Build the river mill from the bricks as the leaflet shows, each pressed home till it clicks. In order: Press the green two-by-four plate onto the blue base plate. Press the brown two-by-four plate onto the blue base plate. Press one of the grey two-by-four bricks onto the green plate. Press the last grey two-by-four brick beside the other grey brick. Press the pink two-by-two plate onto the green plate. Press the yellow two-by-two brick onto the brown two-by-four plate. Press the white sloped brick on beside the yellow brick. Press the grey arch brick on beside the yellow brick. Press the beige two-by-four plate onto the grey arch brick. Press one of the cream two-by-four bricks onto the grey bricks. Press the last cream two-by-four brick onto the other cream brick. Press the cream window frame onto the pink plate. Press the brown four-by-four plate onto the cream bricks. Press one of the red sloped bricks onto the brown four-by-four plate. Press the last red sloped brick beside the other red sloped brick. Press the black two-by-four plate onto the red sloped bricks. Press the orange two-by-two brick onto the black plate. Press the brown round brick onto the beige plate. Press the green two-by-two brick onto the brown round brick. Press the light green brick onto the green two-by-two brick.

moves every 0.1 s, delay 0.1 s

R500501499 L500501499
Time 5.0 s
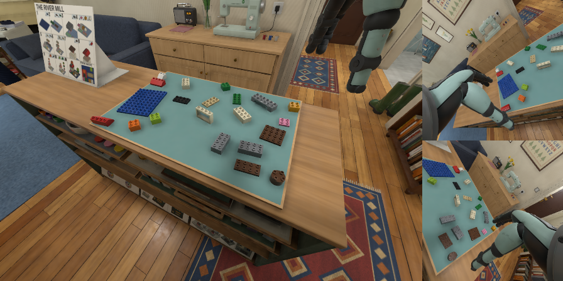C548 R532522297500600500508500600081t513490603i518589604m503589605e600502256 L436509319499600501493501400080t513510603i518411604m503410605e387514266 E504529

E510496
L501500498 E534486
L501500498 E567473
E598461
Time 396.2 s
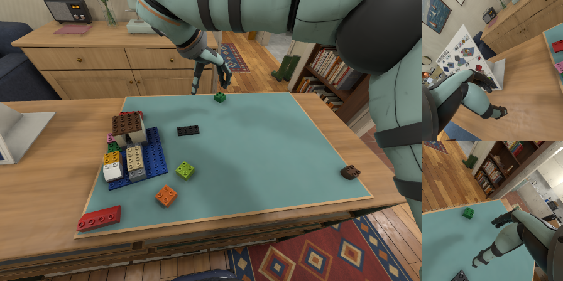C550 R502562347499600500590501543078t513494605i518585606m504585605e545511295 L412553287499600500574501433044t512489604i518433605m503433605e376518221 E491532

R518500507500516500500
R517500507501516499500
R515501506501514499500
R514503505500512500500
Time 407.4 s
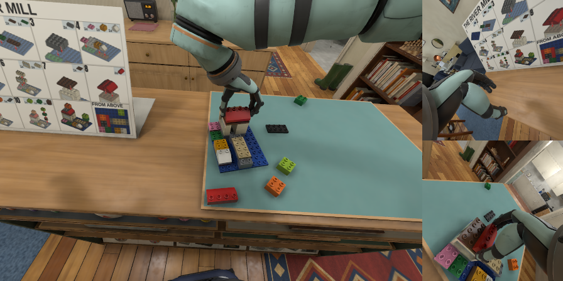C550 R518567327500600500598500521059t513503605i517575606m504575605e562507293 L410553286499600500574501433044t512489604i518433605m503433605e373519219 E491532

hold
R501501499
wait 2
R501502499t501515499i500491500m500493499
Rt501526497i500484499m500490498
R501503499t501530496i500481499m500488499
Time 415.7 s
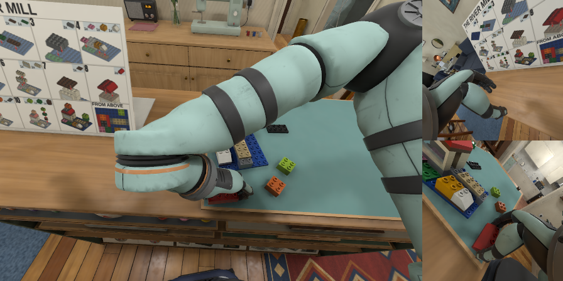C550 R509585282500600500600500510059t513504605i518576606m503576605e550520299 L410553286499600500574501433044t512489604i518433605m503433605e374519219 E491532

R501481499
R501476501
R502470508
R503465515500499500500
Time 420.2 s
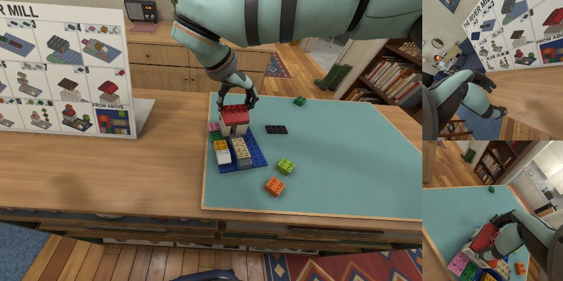C550 R517568334497600502598502520059t514504605i517576605m503576605e559506293 L410554286499600500574501433044t512489604i518433605m503433605e373519219 E491532

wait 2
Rt499521498i500487500m501493500
R501501499t500530495i500480499m501490499
R501502499t500531495
R502504499499500500500t501532494i500478498m500488499
R502505499
R501506499498500500500
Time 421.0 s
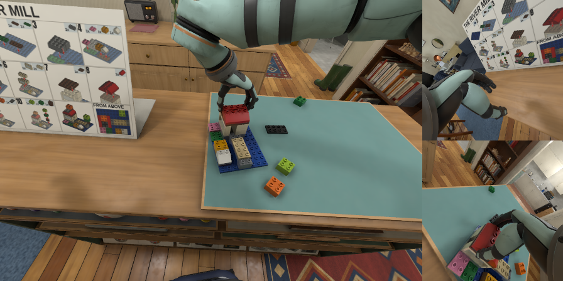C550 R517568334497600502598502520058t513505605i517575605m504576605e559507293 L410554287499600500574501433044t512489604i518433605m503433605e374519220 E491532

R501507499
R501507499
R501508499499500500500
R501508499
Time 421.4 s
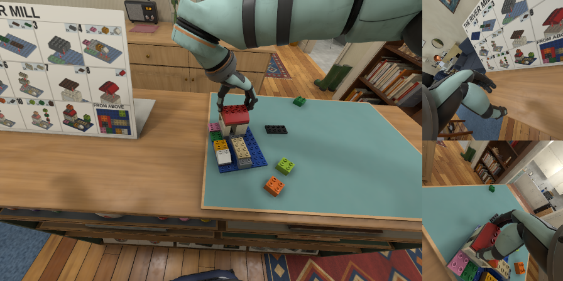C550 R517569334497600500598502520058t514506604i518575605m504576605e558507294 L410554287499600500574501433044t512489604i518433605m503433605e373519220 E491532

R501508499499500500500
hold
hold
R501507499498500500500
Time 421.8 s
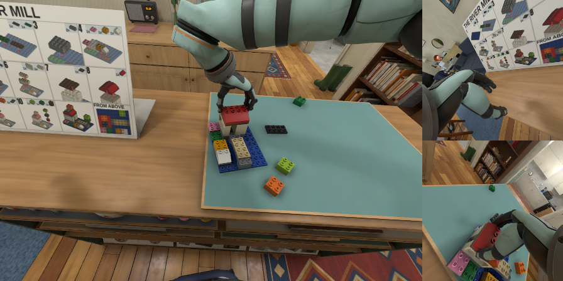C550 R517569334497600500598502520058t514506604i518575605m504576605e558508294 L410554287499600500574501433044t512489604i518433605m503433605e373519220 E491532

R501507499498500499500 L501498500
R501508499
R501508499499500498500
hold
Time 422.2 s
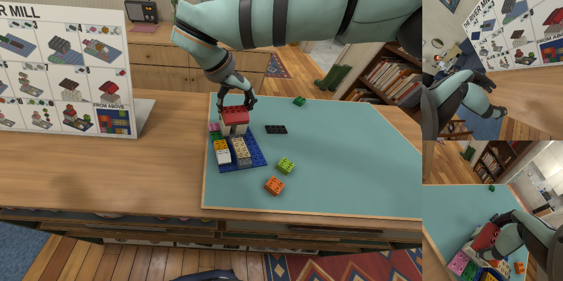C550 R517569334499600499598502520058t514506604i518575605m504576605e557507294 L410554287499600500574501433044t512489604i518433605m503433605e373519220 E491532

R501508499
hold
hold
R501508499498500500500
hold
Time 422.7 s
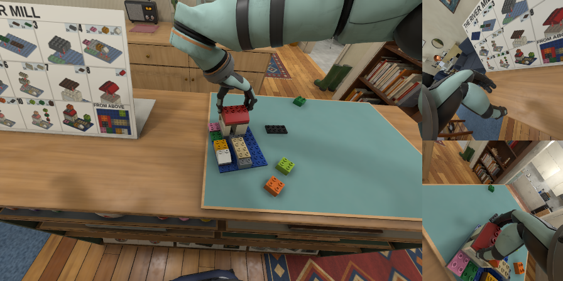C550 R517570334500600498598500520058t514506604i518575605m504576605e556507294 L410554287499600500574501433044t512489604i518433605m503433605e374519220 E491532

R501508499498500499500
R501509499
hold
hold
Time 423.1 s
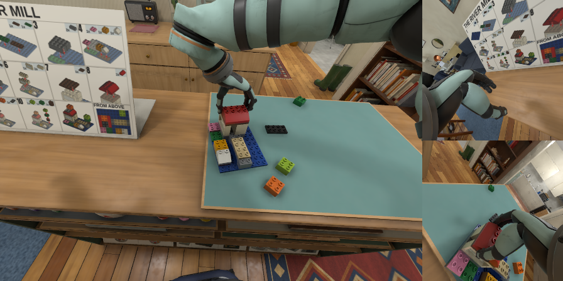C550 R517570335501600497598500520058t513506604i518575605m504576605e555508294 L410554287499600500574501433044t512489604i518433605m503433605e373519220 E491532

hold
R501503499t500516499i500489500m500494500
R501497499t501500500i500501500m500500501
R501497499t500499500m500501500
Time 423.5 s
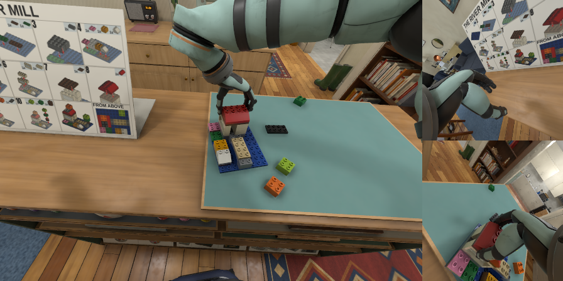C550 R517570334501600496598500520058t513505604i518576605m503576605e555508294 L410554287499600500574501433044t512489604i518433605m503433605e373519219 E491532

R501496499t500499500i500502500m500502500
R501494499t500499500i500502500m500502499
R501492499t500498500i500503500m500503500
R502489499t500490500i500508500m500508500
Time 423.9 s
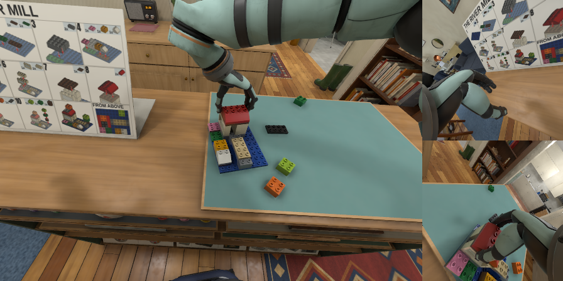C550 R517569334501600496598500520064t513503604i518578605m503579605e555507293 L410554286499600500574501433044t512489604i518433605m503433605e373519219 E491532

R502486499t500491500i500507500m500507500
R501481499t500494500i500503500m500503500
R501478499t500499500i500498500m500499500
R501485499t500501500i500498500
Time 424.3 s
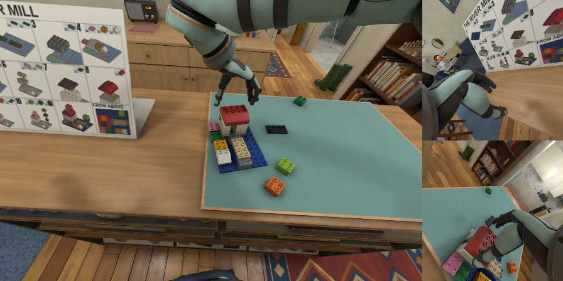C550 R517562334501600496598500520079t513494604i518585605m503585605e555503291 L410554286499600500574501433044t512489604i518433605m503433605e373519219 E491532

hold
hold
hold
R501499499
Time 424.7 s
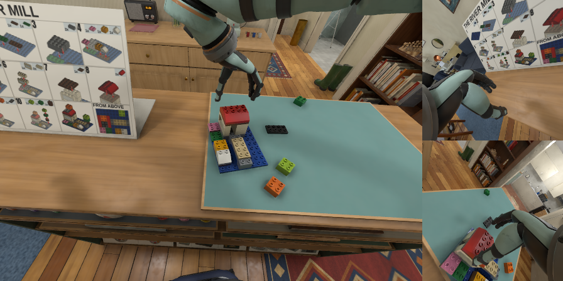C550 R517559334501600496598500520076t513495604i518583605m503583605e554501289 L410554286499600500574501433044t512489604i518433605m503433605e373519219 E491532

hold
R501497499500499501500t500506500i500494500m500495500
R501493499501497501500t500511500i500489500m500489500
R503489499502495501500t500512500i500488500m500488500
R505487499503494501500t500511500i500488500m500488500
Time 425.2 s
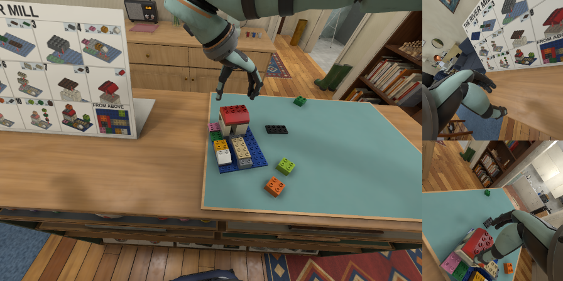C550 R517558334500600497598500522066t513500605i518578605m503579605e555501289 L410554286499600500574501433044t512489604i518433605m503433605e373519219 E491532

R508489499503491501500t500511500i500488500m500488500e514498498
R513495499502488500500t500512500i500488500m500488500
R517499500500486500500t500511500i500488500m500487500
R519500501500485500500t500510500i500488500m500487500
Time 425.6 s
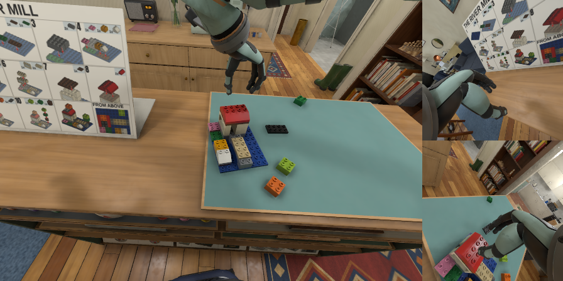C550 R520554334500600501594500535038t513513605i518563605m503564606e562498287 L410554286499600500574501433044t512489604i518433605m503433605e373519219 E491532

R520501500500485500500t500510500i500494500m500494500
R520501500500485500500t500506500i500494500m500494500
R519502500500484500500t500507498i500494498m500496498
R518503500500484500500t500502500i500498500m500498500
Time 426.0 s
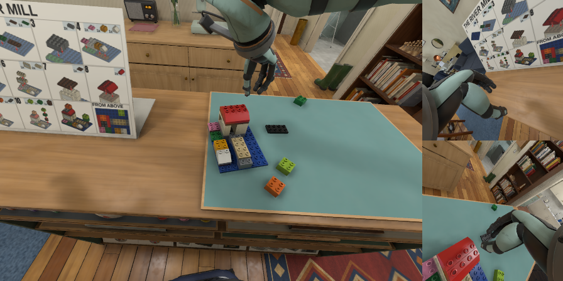C550 R528555334500600500583500556017t513524605i518553606m503553606e574499285 L410553286499600500574501433044t512489604i518433605m503433605e373519219 E491532

R516504500500485500500t500504499i500497499m500498499
R514505499500485500500t501511497i499494498m500496499
R513506499500485500500t499500500i499500500m500499500
R513507500500485500500t499498501i500503501m500501501
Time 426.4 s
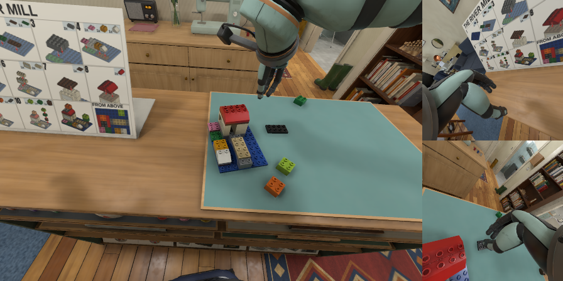C550 R535557334500600501567500574007t513529604i518548604m503550605e585501282 L410553286499600500574501433044t512489604i518433605m503433605e373519219 E491532

R513507500499485500500t499495502
R513507499500485500500
R512510499500485501500m500501500
R510513498500485501500
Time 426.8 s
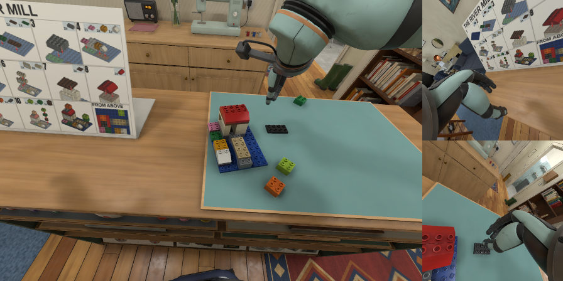C550 R540561335500600500548500588010t512528605i517551605m503550606e596505279 L410553286499600500574501433044t512489604i518433605m503433605e373519219 E491532

R508516498500486500500
R505520499500487500500
R503521499500489500500
R501521499500492500500
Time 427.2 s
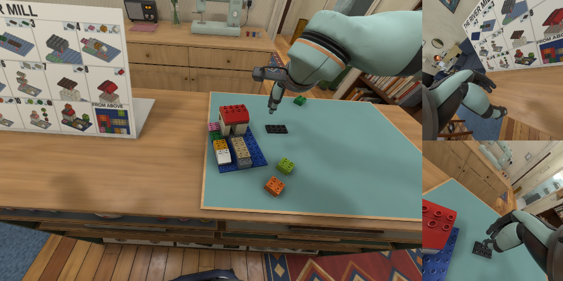C550 R543569334500600500528500596011t512528605i518551605m503551605e603511277 L410553286499600500574501433044t512489604i518433605m503433605e373519219 E491532

R500518499500496500500
R500514498500498501500
R500509498500498501500
R501504499500499500500
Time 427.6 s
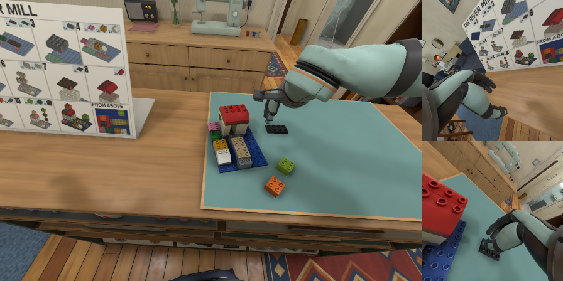C550 R544577334499600500520500598011t512528605i518551605m503551605e605515278 L410553286499600500574501433044t512489604i518433605m503433605e373519219 E491532

hold
hold
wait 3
R499499500
hold
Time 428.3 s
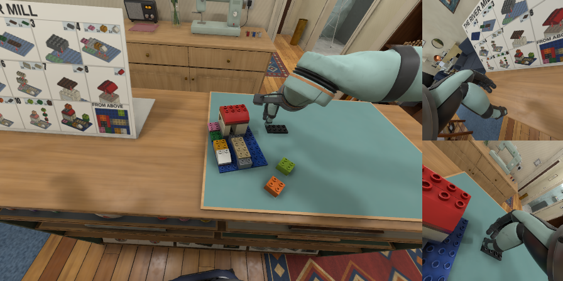C550 R544579334499600500519501598011t512528605i518551605m503551605e605515278 L410553286499600500574501433044t512489604i518433605m503433605e373519219 E491532

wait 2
R500498499
R498498499 B500499500
R496498499 B499497499
R494499500500499500500 B499495498
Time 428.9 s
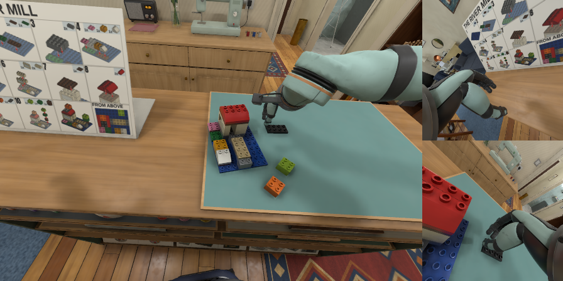C550 R543579334499600500519500598011t512528605i518551605m503551605e605515279 L410553286499600500574501433044t512489604i518433605m503433605e373519219 E491532

R492499500 B499494497
R490499501 B499492497
R488498501 B498491496
R486498501500499500500 B498490495
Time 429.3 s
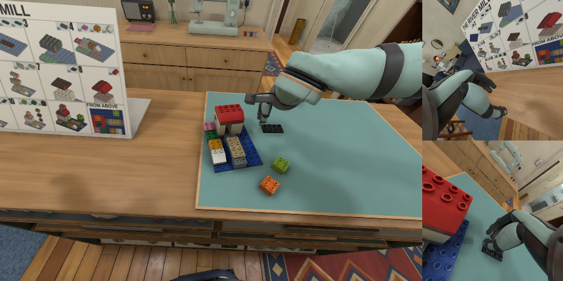C550 R539579335500600499518501598011t512528605i518551605m503551605e601515281 L410553286499600500574501433044t512489604i518433605m503433605e373519219 E491532

R484498500 B498489495
R482499500501498501500 B497487495
R481499501 B497486494
R481498501500499500500 B497486494
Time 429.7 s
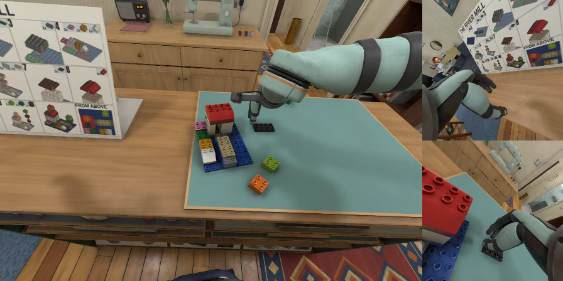C550 R532579336500600500516500599011t512528605i518551605m503551605e596514285 L410554286499600500574501433044t512489604i518433605m503433605e374519219 E491532

R480499501500499500500 B497485494
R478499501500498500500 B497484493
R478498500 B497484493
R478498500500499501500 B497484493
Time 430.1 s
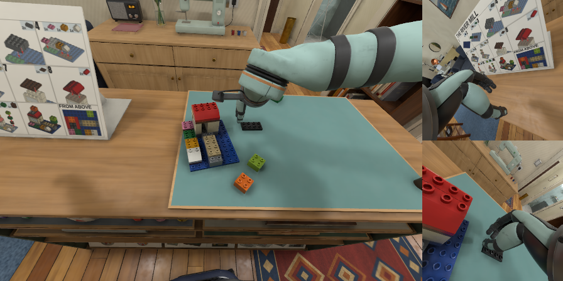C550 R522579337500600499514501599011t512528605i518551605m503551605e588513290 L410554286499600500574501433044t512489604i518433605m503433605e373519219 E491532

R478498500501499501500 B497484493
R478499500501498500500 B497484494
R478499501500498500500 B497485494
R479499500 B497485493
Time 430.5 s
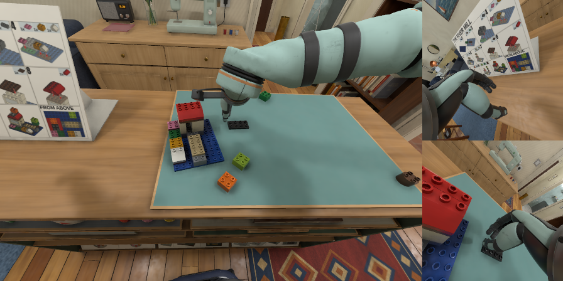C550 R512579337500600500512500599011t512528605i518551605m503551605e579513293 L410553286499600500574501433044t512489604i518433605m503433605e373519219 E491532

R480498499500499501500 B497485493
R482498500 B497486494
R483499500501499500500 B498488495
R483499499501498500500 B498489495
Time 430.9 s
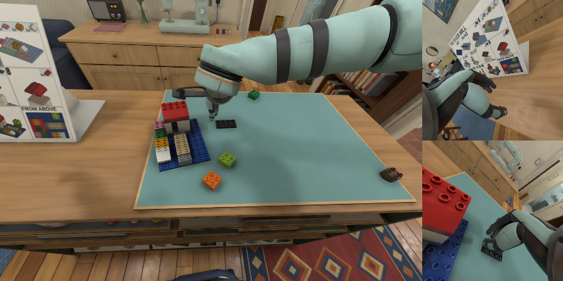C550 R503579337499600499511501599011t512528605i518551605m503551605e571513295 L410553286499600500574501433044t512489604i518433605m503433605e373519219 E491532

R485498500 B498489496
R488498499500499500500 B498490496
R490498499 B498492496
R492498499 B499494497
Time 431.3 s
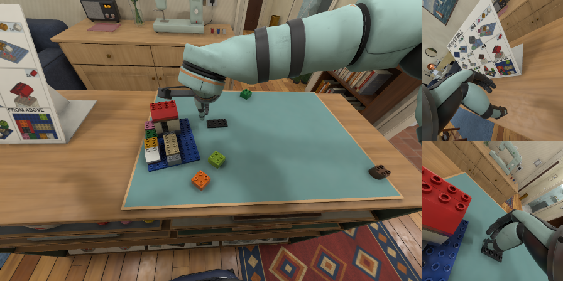C550 R496579338500600499509501600011t512528605i518551605m503551605e565514296 L410554286499600500574501433044t512489604i518433605m503433605e373519219 E491532

R493499499 B499495498
R495499499 B499496499
R498498499
R500498499
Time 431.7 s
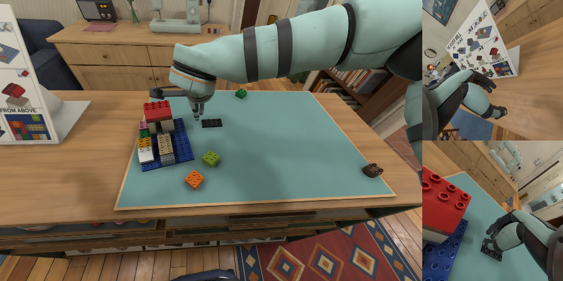C550 R493579338500600499509501600011t512528605i518551605m503551605e562514297 L410554286499600500574501433044t512489604i518433605m503433605e373519219 E491532

hold
hold
hold
hold
